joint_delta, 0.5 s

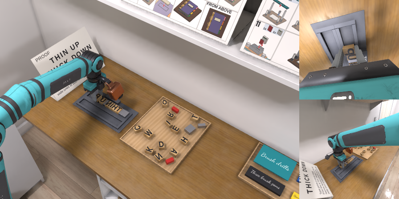R joints -2 9 98 0 73 95, 735 19 41, -1 0 -100, 100 -7 -1, 33. Base. Camera 13 -717 1137, 57 34 -75, 52 -85 1

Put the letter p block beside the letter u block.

R504503498500499501495
